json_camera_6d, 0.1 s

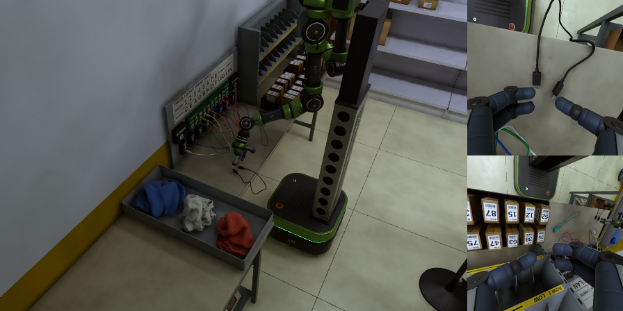R 407 -623 2383, -32 89 32, -21 27 -94, 22, tips 0 -20 130, 12 18 131, -12 19 130. L 26 38 2102, -6 71 71, -41 63 -66, 27, tips 0 22 130, 12 -22 131, -12 -22 131. Base. Camera 1490, 1 -74 -67
{"right": {"position": [0.407, -0.623, 2.383], "rotation": [0.924, 0.370, -0.098, -0.207, 0.268, -0.941], "gripper": 0.022, "thumb": [0.000, -0.020, 0.130], "index": [0.012, 0.018, 0.131], "middle": [-0.012, 0.019, 0.130]}, "left": {"position": [0.026, 0.038, 2.102], "rotation": [0.912, 0.325, -0.250, -0.406, 0.628, -0.664], "gripper": 0.027, "thumb": [0.000, 0.022, 0.130], "index": [0.012, -0.022, 0.131], "middle": [-0.012, -0.022, 0.131]}, "base": [0.000, 0.000, 0.000]}

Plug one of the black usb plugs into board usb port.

{"right": {"position": [0.407, -0.624, 2.383], "rotation": [0.924, 0.371, -0.098, -0.207, 0.269, -0.941], "gripper": 0.022, "thumb": [0.000, -0.020, 0.130], "index": [0.012, 0.019, 0.131], "middle": [-0.012, 0.019, 0.131]}, "left": {"position": [0.044, 0.041, 2.122], "rotation": [0.925, 0.317, -0.208, -0.371, 0.643, -0.670], "gripper": 0.027, "thumb": [0.000, 0.023, 0.129], "index": [0.012, -0.021, 0.131], "middle": [-0.012, -0.022, 0.131]}, "base": [0.000, 0.000, 0.000]}
